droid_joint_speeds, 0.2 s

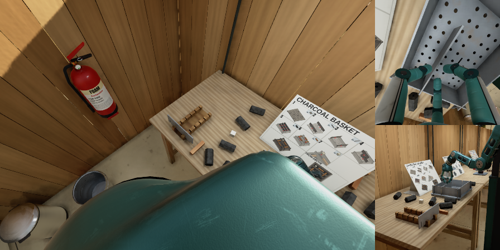R joints 110 20 87 14 -68 159, -60 -466 115, -1 -3 -100, -1 100 -3, 28, tips 0 -22 153, 19 11 152, -19 11 152. Torso joints 830. Base. Camera 80 -46 850, 38 -35 -86, -67 -74 0

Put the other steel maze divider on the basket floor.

[-0.01, 0.00, 0.04, -0.01, -0.04, 0.02, 0.81, 0.000, 0.000, 0.000, 0.000, 0.000, 0.000, 0.000, 0.000, 0.000, 0.000, 0.000, 0.000, 0.00]
